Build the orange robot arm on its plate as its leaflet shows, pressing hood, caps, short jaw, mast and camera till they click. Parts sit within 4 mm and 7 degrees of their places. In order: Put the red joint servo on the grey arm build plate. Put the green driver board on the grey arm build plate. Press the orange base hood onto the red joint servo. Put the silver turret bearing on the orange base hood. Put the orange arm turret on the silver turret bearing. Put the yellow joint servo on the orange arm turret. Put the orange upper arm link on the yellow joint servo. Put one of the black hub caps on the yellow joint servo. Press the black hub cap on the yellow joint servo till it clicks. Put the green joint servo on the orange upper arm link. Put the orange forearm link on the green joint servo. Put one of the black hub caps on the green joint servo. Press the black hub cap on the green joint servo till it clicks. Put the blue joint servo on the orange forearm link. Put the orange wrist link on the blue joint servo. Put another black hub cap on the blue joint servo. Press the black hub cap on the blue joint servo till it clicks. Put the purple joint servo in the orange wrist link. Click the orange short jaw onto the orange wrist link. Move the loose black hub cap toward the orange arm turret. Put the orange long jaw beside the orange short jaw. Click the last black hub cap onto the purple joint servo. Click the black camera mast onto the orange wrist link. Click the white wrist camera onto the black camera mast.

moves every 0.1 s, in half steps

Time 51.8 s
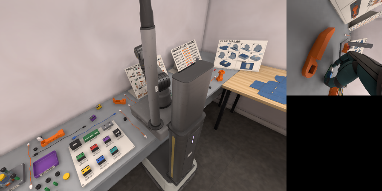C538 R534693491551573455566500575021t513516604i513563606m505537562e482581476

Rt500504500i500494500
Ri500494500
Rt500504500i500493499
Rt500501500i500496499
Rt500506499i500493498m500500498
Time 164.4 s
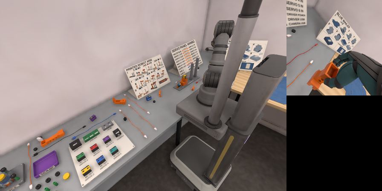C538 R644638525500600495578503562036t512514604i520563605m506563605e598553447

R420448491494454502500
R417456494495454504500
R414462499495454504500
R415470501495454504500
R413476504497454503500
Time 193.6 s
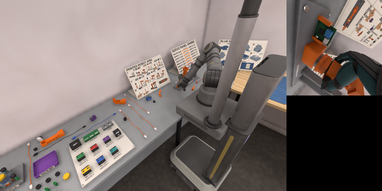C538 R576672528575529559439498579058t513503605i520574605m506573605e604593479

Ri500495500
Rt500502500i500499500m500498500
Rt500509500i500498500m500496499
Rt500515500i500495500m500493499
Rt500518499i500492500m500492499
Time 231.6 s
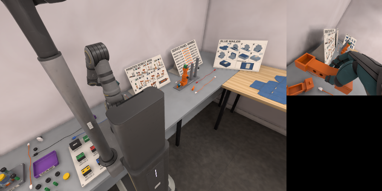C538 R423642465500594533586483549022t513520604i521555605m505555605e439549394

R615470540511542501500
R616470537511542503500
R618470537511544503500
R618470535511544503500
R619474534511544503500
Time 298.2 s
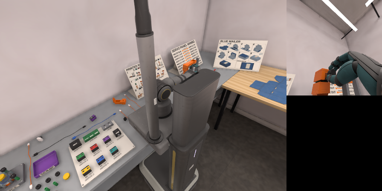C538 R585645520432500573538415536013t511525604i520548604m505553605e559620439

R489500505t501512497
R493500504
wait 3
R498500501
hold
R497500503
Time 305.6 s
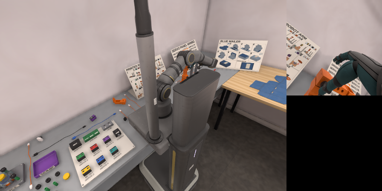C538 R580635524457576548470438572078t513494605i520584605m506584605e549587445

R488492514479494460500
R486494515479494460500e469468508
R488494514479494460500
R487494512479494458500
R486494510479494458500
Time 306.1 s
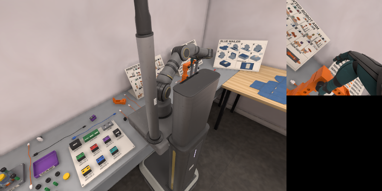C538 R578635527481593532450463578078t513494605i520584605m506584605e542580447

R484496509479494458500
R483498507479494460500
R483500505479494460500
R485504505481494460500
R487510504482494462500
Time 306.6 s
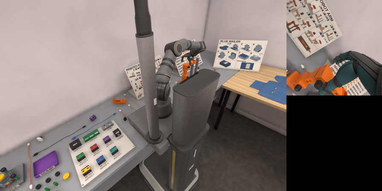C538 R576635528511598517439493579078t513494605i520584605m506584605e532574449

R490508503487496473500
hold
hold
hold
R503520503
R506538506
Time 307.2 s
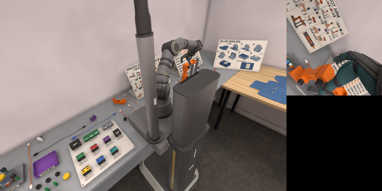C538 R575637528519597513438502579078t513494605i520584605m506584605e528573450

R509546508
R509536508
R504520505499500498500
R501508502
hold
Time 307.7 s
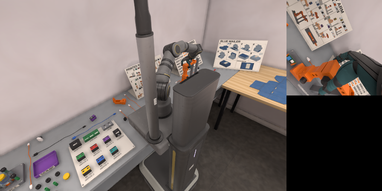C538 R577644529519597513438502579078t513494605i520584605m506584605e530577452

hold
hold
Rt500505500i500495500m500495500
hold
Ri500495500m500495500
Rt500503500i500495500m500495500
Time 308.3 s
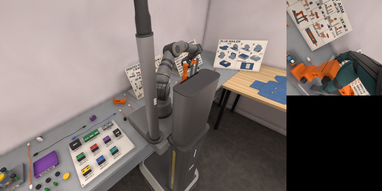C538 R577644529519597513438502579067t513499605i520579605m506579605e530577452

Rt500504500i500495500m500495500
Rt500504500i500495500m500495500
Rt500504500i500495500m500495500
Rt500504500i500495500m500495500
Rt500499500i500499500m500498500
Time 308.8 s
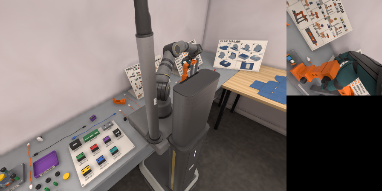C538 R577644529519597513438502579057t513503605i520573605m506573605e530577452

Rt500504500i500499500
Rt500510500i500496500m499497499
Rt501517500i499493500m499494499
Rt501516500i499492500m500493499
Rt501517499i499490500m500491499
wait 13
Ri500491499
hold
hold
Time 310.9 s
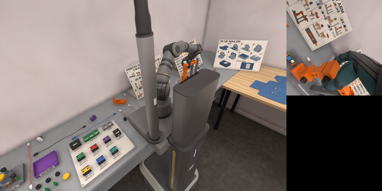C538 R577644529519597513438502579054t513505605i520571605m505571605e530577452

Rt500517499
hold
hold
hold
Rt501517499
hold
hold
hold
hold
hold
hold
hold
Ri499492500
hold
hold
hold
Ri499491499
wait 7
Rt501514499i499493500m500493499
Rt500506500i500497500m500497500
Rt500499500i500501500m500501500
Rt500499500i500501500
Rt500499500i500502500m500502500
Rt500498500i500502500m500502500
Rt500496500i500505500m500505500
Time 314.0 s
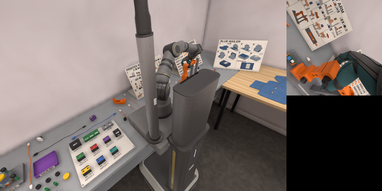C538 R577644529519597513438502579060t512502605i520574605m506574605e530577452

Rt500490500i500508501m500511500
Rt500493500i500507500
Ri500506500
hold
R496488499
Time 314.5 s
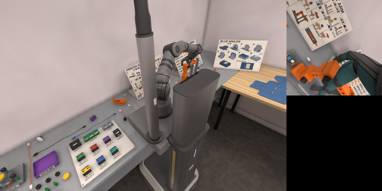C538 R577644529519597513438502579078t512494605i520584606m506585605e530577452

R492472496
R489458493
R489454491
R492466494
hold
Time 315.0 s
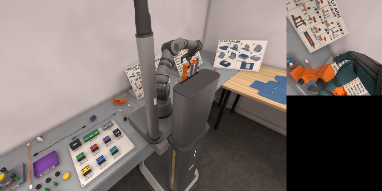C538 R575636527519597513438502579078t512494605i520584606m506585605e527573450

hold
hold
R461516489496504508500t500501500i500499500m500498500
R425534475492506515500t500506500i500494500m500493500
R397550465489508520500t500511500i500489500m500488500
R396558463488508521500t500511500i500490500m500488500
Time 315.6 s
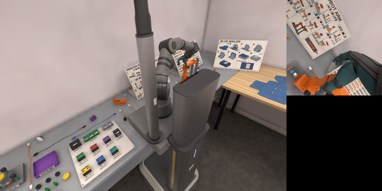C538 R567640525514599510440501580070t513498605i520580606m506580605e522568449

R397560465486508521500t500509500i500492500m500495500
R400560466484506522500t500503500i500497500m500496500e476484491
R401556464484504524500t500499500i500502500m500499500
R402556459484502524500t500503500i500500499m500496500
R400550455482502524500t500500499m500499500
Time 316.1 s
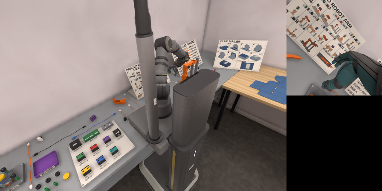C538 R541655515496600498444500583052t513507605i520573606m505571605e516565447

R400546454482502524500t500501500i500500499m500498500
R399542452482502524500t501508499i500496500m500496499
R397542450482500524500t500501500i500498501m500501500
R396542448482500524500m500501500
R396542447482500524500
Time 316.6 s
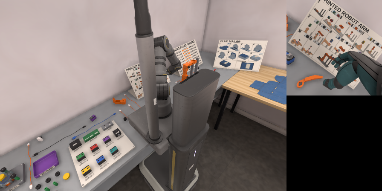C538 R518665504477596485445500584046t513510604i520570606m505569605e512564446

R397542444482500522500m500501500
R401542443482498522500
R411542448483498520500
R425540454484498517500
R446536467488498514500
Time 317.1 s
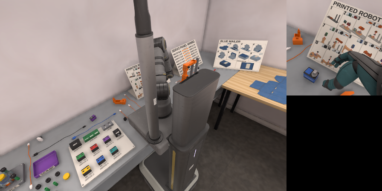C538 R496675491462588472445502583048t513509604i520570606m506570605e509566449

R464530480491498511500
R482518491
hold
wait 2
R501500502
hold
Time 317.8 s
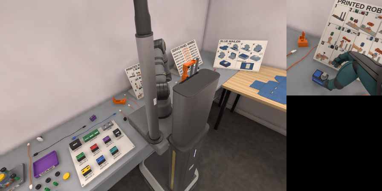C538 R491679488458585468444503583048t513509604i520570606m506570605e509569452

R497514497
R493538490
R487552485
R485552486
R488540489
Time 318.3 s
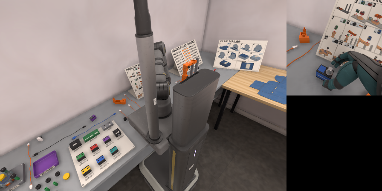C538 R489687486458585468444503583048t513509604i520570606m506570605e509574456

R492532494500500500500
R495520497
R497510499
hold
R500500500
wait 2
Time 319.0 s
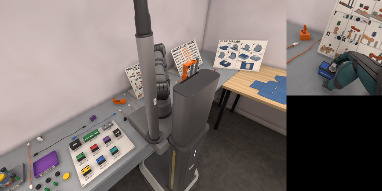C538 R488691485458585468444503583048t513509604i520570606m506570605e509577458

hold
hold
hold
R502498499
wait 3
Rt500503500i500498499m500497500
Rt500505500i500496499m500495500
Rt500505500i500495500m500495500
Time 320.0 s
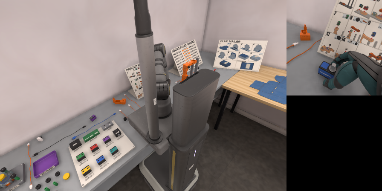C538 R488691485458585468444503583042t513512605i520567605m505567605e509577458

Rt500505500i500495500m500495500
Rt500504500i500495500m500495500
Rt500504500i500495500m500495500
Rt500504500i500495500m500495500
Rt500504500i500495500m500495500
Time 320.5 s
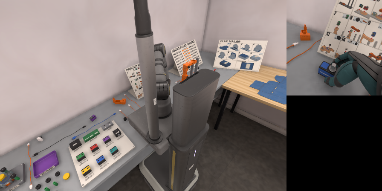C538 R488691485458585468444503583030t513517605i520560605m505560605e509577458

Rt500504500i500495500m500495500
Rt500504500i500495500m500495500
Rt500505500i500495500m500495500
Rt499500500i501500500m500497500
Rt500508498i500497499m500497499
Rt501516496i499493498m500494497
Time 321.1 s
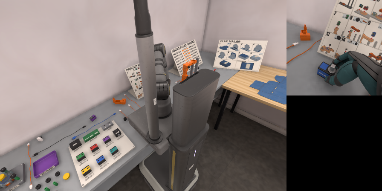C538 R488691485458585468444503583022t513520605i520555605m506554606e509577458

Rt502522493i498490497m499491496
Rm499491496
Rt502521493i499489497m499489496
hold
hold
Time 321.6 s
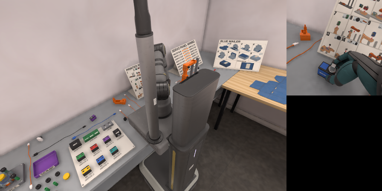C538 R488691485458585468444503583019t513522604i520554605m505554605e510577458

hold
R500488500
R500474500502498499500
R511462501512490498500
R524460503522482495500
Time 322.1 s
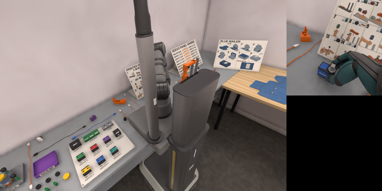C538 R489687485459586470442501582019t513522604i521554605m505554606e509574456

R544456505529478493500
R554452506533476492500
R559448509534474494500
R562444510534474494500
R562440510532474494500
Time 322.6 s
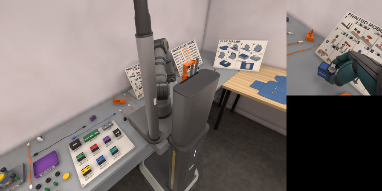C538 R500676487468594485428486568019t513522604i521554605m505554606e513567450

R561434506532474494500
R559430501532474494500
R558424499534474494500
R555418494534474496500
R551414490532472496500
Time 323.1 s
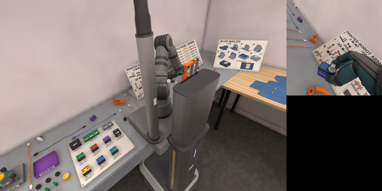C538 R514660488474596505415475546019t513522604i521554605m505554606e516560441

R545412484530472497500
R543410476531474499500
R535410464534474500500
R529416460532476501500
R518442469521482500500
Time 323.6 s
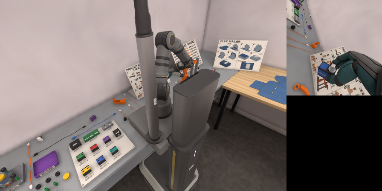C538 R523639482473593524408467520019t513522604i521554605m505554606e517553429

hold
hold
hold
R498500501
hold
B496500500
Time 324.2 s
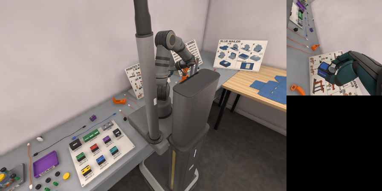C538 R524636480472592527407467515019t513522604i521554605m505554606e517552427

Rt503521493i497489496 B485500500
B469500500
B454500500
B445500499
B442500499
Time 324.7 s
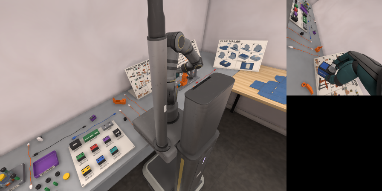C538 R535636467472592527407467515019t514522605i519554605m505553605e528552414

B445500500
B455500500
B469500500
hold
B497494500
